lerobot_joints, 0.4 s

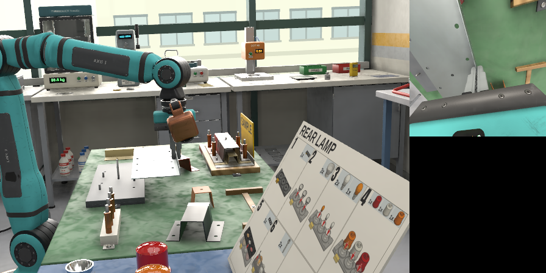R joints 6 -11 112 0 80 67, 535 -55 102, 0 -1 -100, 96 29 -1, 2. Camera 869 -1365 442, -18 96 -21, 98 18 -4
{"j1.pos": 6.4, "j2.pos": -11.2, "j3.pos": 111.7, "j4.pos": -0.4, "j5.pos": 79.6, "j6.pos": 66.9, "grip.pos": 2}

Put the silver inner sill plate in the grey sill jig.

{"j1.pos": 4.1, "j2.pos": -15.8, "j3.pos": 115.3, "j4.pos": -1.1, "j5.pos": 81.5, "j6.pos": 69.2, "grip.pos": 0}
